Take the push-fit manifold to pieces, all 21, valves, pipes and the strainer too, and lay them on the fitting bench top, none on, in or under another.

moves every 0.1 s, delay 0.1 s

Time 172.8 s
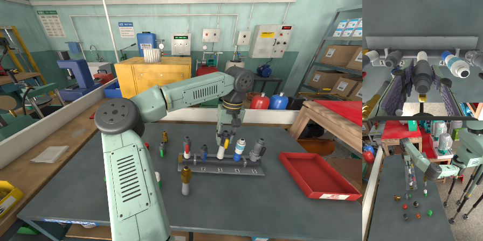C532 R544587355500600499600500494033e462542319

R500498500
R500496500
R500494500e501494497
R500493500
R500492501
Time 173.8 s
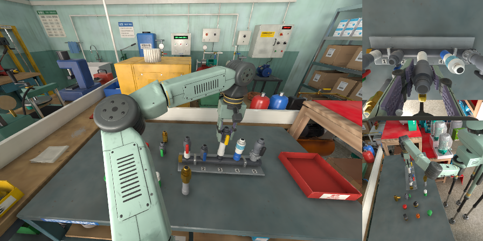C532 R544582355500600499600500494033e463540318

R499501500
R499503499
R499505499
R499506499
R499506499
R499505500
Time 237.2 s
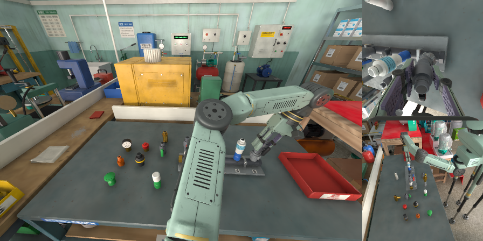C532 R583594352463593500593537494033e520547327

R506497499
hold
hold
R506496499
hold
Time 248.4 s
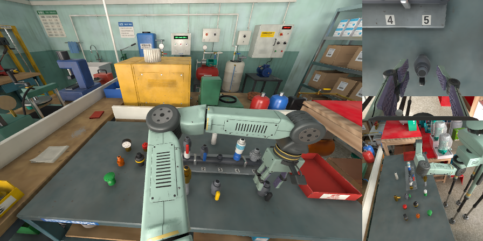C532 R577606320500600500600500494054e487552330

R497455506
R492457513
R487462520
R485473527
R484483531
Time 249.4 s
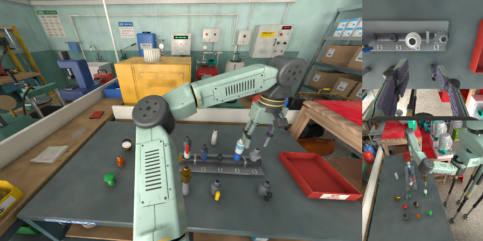C532 R566577342500600499600500494053e481544326

R492511524
R495517517
R498521509
R499522504
R500520500
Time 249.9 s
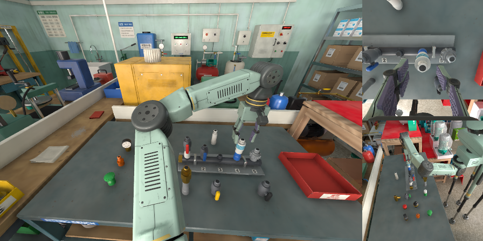C532 R562584353500600499600500494053e479549328

R500517499
R500516500
R500513501
R500510501
R499508500
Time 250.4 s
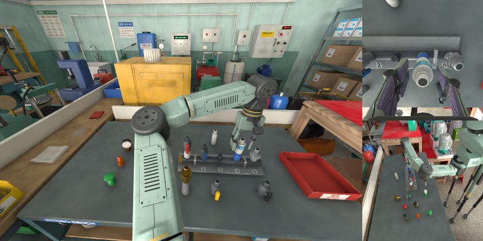C532 R562594353500600500600500494054e477553329

R499506500
R500504500
hold
hold
hold
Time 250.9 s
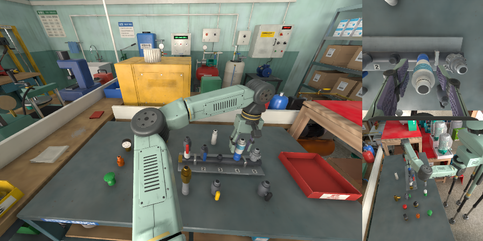C532 R562596353500600500600500494054e477555329

R500499501500500500469
hold
hold
hold
hold
hold
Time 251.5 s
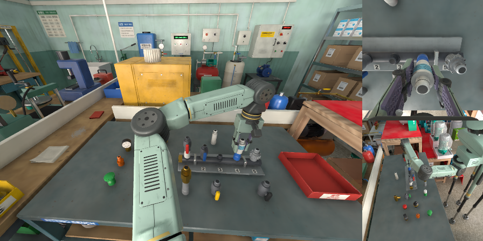C532 R562596354500600500600500494032e477554329

hold
hold
hold
R499500500500500497500
R498499499500500494500
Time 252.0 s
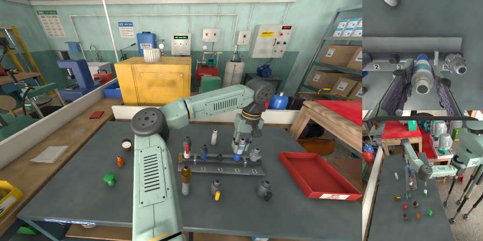C532 R562596354500600500600500494031e477554329

R498499499500500492500
R498498499500500491500
hold
R500499500500500501500
hold
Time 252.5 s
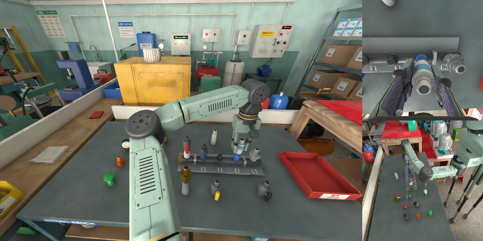C532 R562596353505600500600495494032e473556329

hold
hold
hold
R499499500500500500500
R499499500500500502500
R499499499500500503500
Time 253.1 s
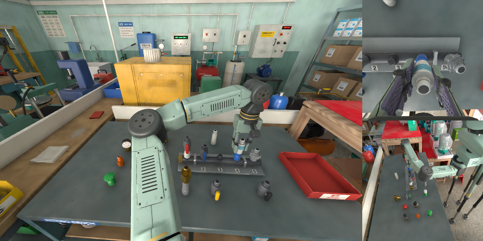C532 R562596353503600500600497494032e475555329

R499499499500500503500
R499498500500500503500
hold
R498497500
hold
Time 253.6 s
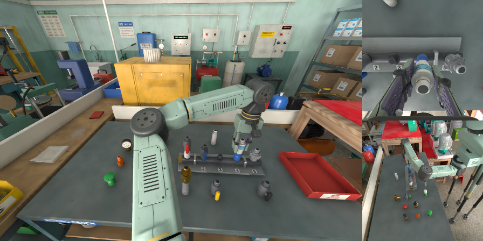C532 R562596353501600500600499494031e476555329

hold
hold
hold
hold
R499497499
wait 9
R498496499
hold
hold
R499497500
hold
hold
hold
hold
hold
R499496500
hold
hold
R498495499
hold
hold
hold
hold
hold
hold
hold
hold
R499494499
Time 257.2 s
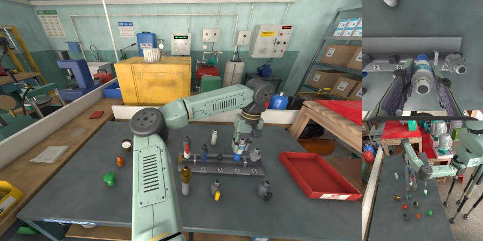C532 R562596353501600500600499494031e476554329

hold
hold
hold
hold
R497500500499500498500
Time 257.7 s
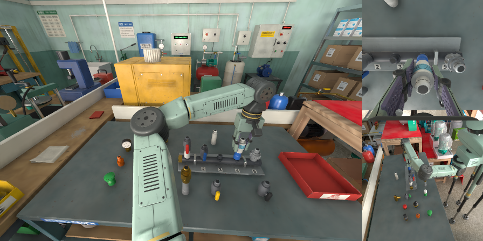C532 R562595353500600501600500494031e477554329

R496501500499500495500
R495501500500500494500
R495501500500500495500
R494500501499500495500
R494499500499500495500
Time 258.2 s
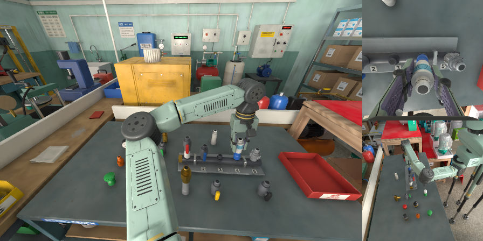C532 R560595354511599500599489494031e470557328

R496499500500500497500
hold
hold
R498499500500500500500
R497499500500500499500
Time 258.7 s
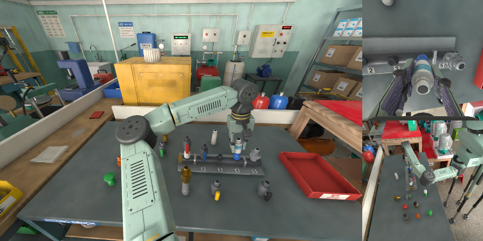C532 R559595354516599500598484494031e466560327

R497499500
hold
R498499500500500501500
hold
hold
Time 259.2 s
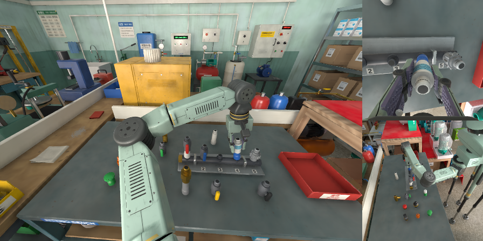C532 R559595354519598500598481494031e465561327

R498499500500500500500
R497500500500500499500
hold
hold
hold
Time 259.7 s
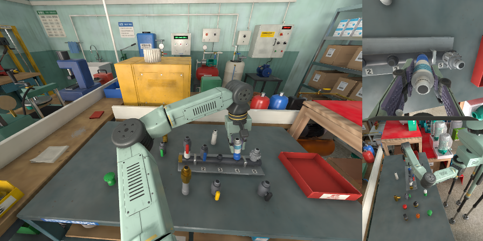C532 R558596354521598500598479494031e463562327

R498500500500500500500
R497500499500500498500
hold
hold
R499500500
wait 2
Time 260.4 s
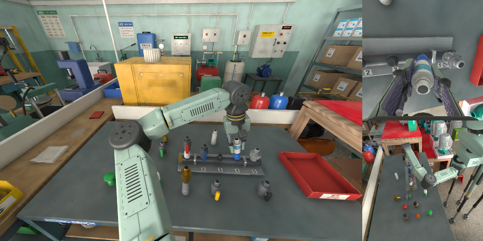C532 R558596354524597500597476493031e461563326

R498501499500500500500
R498501499500500498500
hold
hold
R499501500
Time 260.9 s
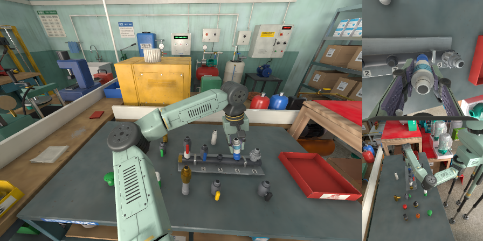C532 R557596354526597500596474493031e460564326

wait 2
R498501500499500500500
R498501500499500498500
R498501499
hold
R499501499
